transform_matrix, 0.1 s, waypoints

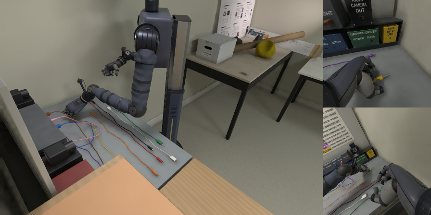R 319 -84 161, 0 87 -50, 100 1 0, 13, tips 17 27 107, 17 67 108, 6 43 74, -10 40 66, -21 39 59. L 528 135 24, 40 -35 -85, -66 -76 0, 13, tips 17 -27 107, 17 -67 107, 7 -44 74, -10 -40 66, -21 -39 60. Base. Camera 58 1108 786, -7 -80 -59, -100 4 6
right matrix: -0.004 1.000 -0.004 0.319 0.501 0.005 0.865 -0.084 0.865 0.002 -0.501 0.161; gripper: 0.013; thumb: 0.017 0.027 0.107; index: 0.017 0.067 0.108; middle: 0.006 0.043 0.074; ring: -0.010 0.040 0.066; little: -0.021 0.039 0.059
left matrix: 0.641 -0.655 0.400 0.528 -0.555 -0.755 -0.349 0.135 0.531 0.002 -0.847 0.024; gripper: 0.013; thumb: 0.017 -0.027 0.107; index: 0.017 -0.067 0.107; middle: 0.007 -0.044 0.074; ring: -0.010 -0.040 0.066; little: -0.021 -0.039 0.060
base: 0.000 0.000 0.000

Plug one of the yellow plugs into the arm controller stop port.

right matrix: -0.001 1.000 -0.002 0.320 0.503 0.002 0.864 -0.085 0.864 0.000 -0.503 0.162; gripper: 0.014; index: 0.018 0.068 0.108; middle: 0.006 0.044 0.074
left matrix: 0.681 -0.604 0.414 0.526 -0.513 -0.797 -0.318 0.137 0.522 0.004 -0.853 0.014; index: 0.017 -0.068 0.108; middle: 0.007 -0.044 0.073
